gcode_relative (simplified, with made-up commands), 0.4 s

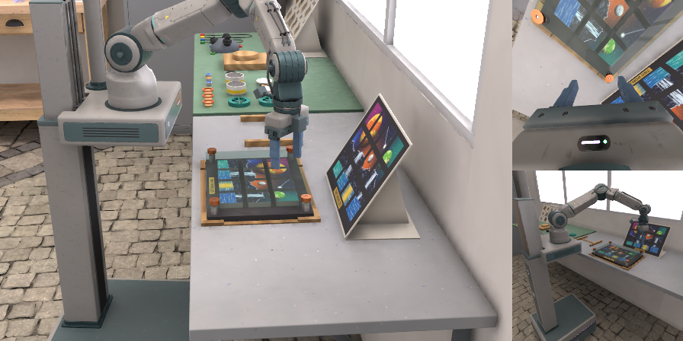R 511 -409 159, 0 0 -100, 60 80 0, 75. Base. Camera 507 -1942 822, -4 91 -41, 100 4 0

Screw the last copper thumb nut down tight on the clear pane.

M2
